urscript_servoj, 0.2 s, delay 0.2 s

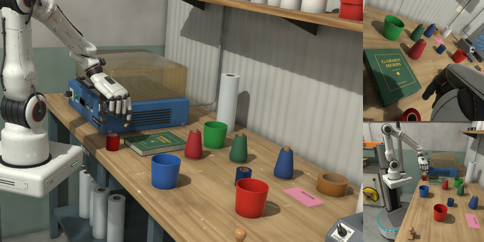R joints -82 -10 137 -63 73 95, 243 329 114, 0 0 -100, 99 -16 0, 46, tips 21 20 176, 21 112 178, 9 62 105, -14 57 94, -31 56 85. Torso joints 505. Camera 899 -1310 715, -22 92 -31, 96 26 8
servoj([-1.4267, -0.1676, 2.3824, -1.1052, 1.2700, 1.6532])
rq_move(170)
set_thumb([0.021, 0.020, 0.176])
set_index([0.021, 0.112, 0.178])
set_middle([0.009, 0.062, 0.105])
set_ring([-0.014, 0.057, 0.094])
set_little([-0.031, 0.056, 0.085])
set_torso([0.505])

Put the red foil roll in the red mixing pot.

servoj([-1.4242, -0.1584, 2.3839, -1.1048, 1.2604, 1.6612])
rq_move(169)
set_index([0.022, 0.113, 0.178])
set_little([-0.030, 0.056, 0.084])
